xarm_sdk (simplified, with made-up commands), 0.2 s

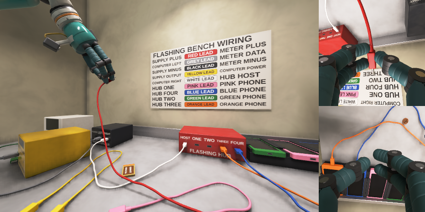R 339 -420 233, 1 0 -100, 18 98 0, 4, tips 0 -11 146, 12 10 147, -12 10 147. L 534 173 277, 43 -40 -81, 68 74 0, 5, tips 0 11 146, 12 -11 147, -12 -10 147. Base. Head 0 0. Camera 189 0 185, 100 0 0, 0 -100 0
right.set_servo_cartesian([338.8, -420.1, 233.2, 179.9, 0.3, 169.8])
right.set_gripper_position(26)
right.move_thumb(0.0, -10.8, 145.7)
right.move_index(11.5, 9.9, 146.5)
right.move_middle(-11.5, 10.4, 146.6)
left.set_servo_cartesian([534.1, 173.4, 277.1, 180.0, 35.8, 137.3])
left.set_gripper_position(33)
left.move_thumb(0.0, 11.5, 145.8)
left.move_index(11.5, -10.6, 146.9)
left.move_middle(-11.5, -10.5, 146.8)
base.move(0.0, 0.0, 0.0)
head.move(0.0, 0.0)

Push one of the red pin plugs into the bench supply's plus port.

right.set_gripper_position(28)
right.move_thumb(0.0, -10.7, 145.8)
right.move_index(11.5, 9.8, 146.5)
right.move_middle(-11.5, 10.3, 146.6)
left.set_servo_cartesian([555.7, 186.0, 286.2, 179.8, 37.4, 139.7])
left.set_gripper_position(0)
left.move_thumb(0.0, 1.3, 141.7)
left.move_index(11.5, -2.4, 143.7)
left.move_middle(-11.5, -2.3, 143.7)
